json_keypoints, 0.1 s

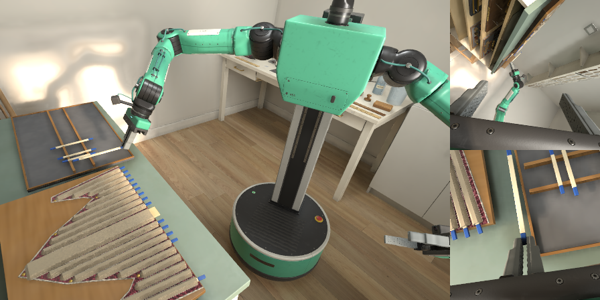R 584 -527 81, 44 -23 -87, -46 -89 0, 7. L 566 336 127, 26 -96 -8, 57 8 82, 110. Base. Camera 1128 102 628, -75 -33 -57, -46 89 8
{"right": {"points": [531.1, -499.5, 184.7, 590.3, -515.3, 80.7, 577.9, -539.2, 80.7]}, "left": {"points": [535.0, 451.3, 137.1, 602.5, 340.9, 180.5, 529.0, 330.6, 73.8]}, "base": [0.0, 0.0, 0.000]}

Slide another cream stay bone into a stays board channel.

{"right": {"points": [542.6, -444.5, 184.8, 599.9, -463.7, 80.7, 590.6, -481.4, 80.7]}, "left": {"points": [534.7, 451.1, 137.2, 602.2, 340.8, 180.6, 528.7, 330.4, 73.9]}, "base": [0.0, -0.1, 0.000]}
